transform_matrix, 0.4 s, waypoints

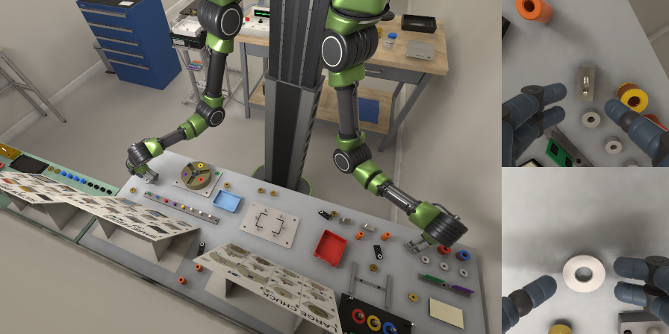R 537 -436 862, 0 0 -100, -18 98 0, 45, tips 0 -32 130, 12 30 131, -12 30 131. L 276 692 924, 0 0 -100, -85 53 0, 34, tips 0 26 146, 12 -25 146, -12 -25 146. Base. Camera 798 337 1808, -48 -32 -81, -50 86 -4
right matrix: -0.984 -0.176 0.001 0.537 -0.176 0.984 -0.003 -0.436 0.000 -0.004 -1.000 0.862; gripper: 0.045; thumb: 0.000 -0.032 0.130; index: 0.012 0.030 0.131; middle: -0.012 0.030 0.131
left matrix: -0.532 -0.846 0.002 0.276 -0.846 0.532 -0.004 0.692 0.003 -0.004 -1.000 0.924; gripper: 0.034; thumb: 0.000 0.026 0.146; index: 0.012 -0.025 0.146; middle: -0.012 -0.025 0.146
base: 0.000 0.000 0.000

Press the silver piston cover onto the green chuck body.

right matrix: -0.984 -0.176 -0.003 0.537 -0.176 0.984 0.008 -0.438 0.001 0.008 -1.000 0.857; gripper: 0.046; thumb: 0.000 -0.033 0.130; index: 0.012 0.031 0.131; middle: -0.012 0.031 0.131
left index: 0.012 -0.024 0.146
